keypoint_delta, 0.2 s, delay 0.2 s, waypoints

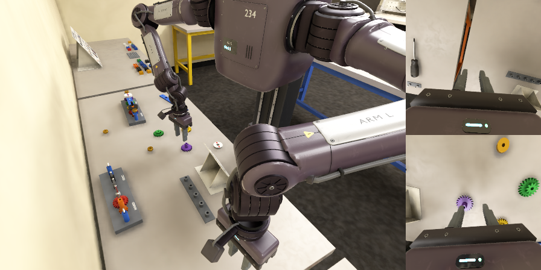R -98 636 840, 0 100 0, -68 0 73, 44. L 79 488 226, 0 100 0, -60 0 80, 28. Base. Camera 699, 0 60 80, 100 0 0

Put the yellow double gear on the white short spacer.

R508499547500500500501500500 L501500500499500500499501500 B500500500
